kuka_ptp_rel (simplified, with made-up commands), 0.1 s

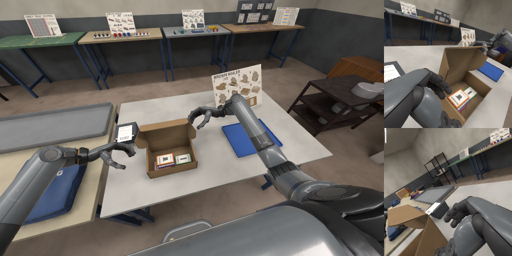R joints 20 31 -3 90 97 -77 10, 560 -144 984, -42 81 -42, 89 45 -3, 52, tips 16 12 124, 27 81 125, 6 80 125, -16 81 121. L joints -2 53 -5 117 99 -66 11, 445 185 960, -41 -67 -63, -88 46 8, 52, tips 17 -13 123, 27 -81 124, 6 -81 125, -16 -81 121. Torso joints 708. Base. Head -14 49. Camera 125 -19 1460, 64 -16 -75, -25 -97 0

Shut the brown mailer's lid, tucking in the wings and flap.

R: PTP_REL {A1 -0.05, A2 0.01, A3 0.01, A4 0.09, A5 -0.01, A6 0.01, A7 0.03}
R: GRIP(51.5)
L: PTP_REL {A1 4.49, A2 -1.89, A3 -1.10, A4 -5.69, A5 2.05, A6 -2.03, A7 -1.46}
L: GRIP(52.1)
